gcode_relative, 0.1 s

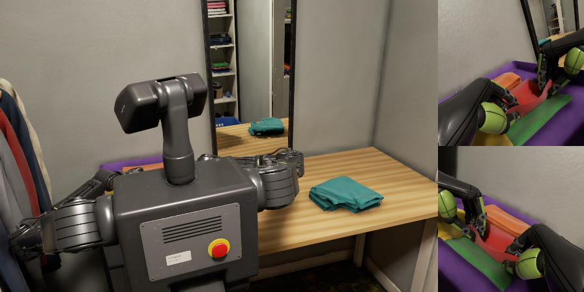R 586 -33 918, 28 41 -87, 91 19 38, 2, tips 16 38 125, 21 55 126, 4 55 126, -13 47 122, -28 49 109. L 592 65 921, 21 -44 -87, -86 34 -37, 0, tips 19 -41 124, 26 -56 126, 3 -53 125, -12 -48 121, -27 -51 110. Base. Camera -604 77 1580, 89 -23 -40, -28 -96 -6

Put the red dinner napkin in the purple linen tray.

T1 G91 G1 X-1.2 Y-0.3 Z-0.6 A0.0 B1.2 C0.0 S4.6
T1 M100 (thumb) -0.5 -3.9 0.4
T1 M100 (index) 0.4 3.4 0.4
T1 M100 (middle) 0.0 2.7 0.0
T1 M100 (ring) 0.5 1.4 -0.5
T1 M100 (little) 0.4 3.9 0.5
T2 G91 G1 X-1.3 Y0.4 Z-0.4 A0.2 B1.0 C0.0 S0.6
T2 M100 (thumb) -1.1 12.2 4.1
T2 M100 (index) 0.8 -6.4 2.5
T2 M100 (middle) 0.1 -4.8 1.5
T2 M100 (ring) -0.2 -4.0 0.1
T2 M100 (little) -0.1 -2.9 0.0
